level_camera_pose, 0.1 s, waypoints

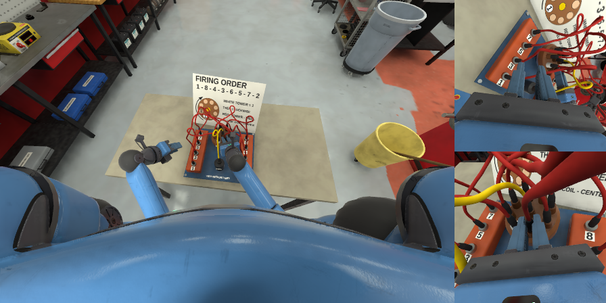R -11 700 432, -24 50 83, 96 0 27, 14. L -236 617 338, 35 70 62, 74 -61 28, 23. Base. Head 0 63. Camera 832, 0 89 46, 100 0 0
R497675358476550583596500527014 L441654335535570562574439528023 B500500500 E500500

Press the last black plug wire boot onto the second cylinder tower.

R497678358477552582596500527000 L441654335535571562574439528023 E502499
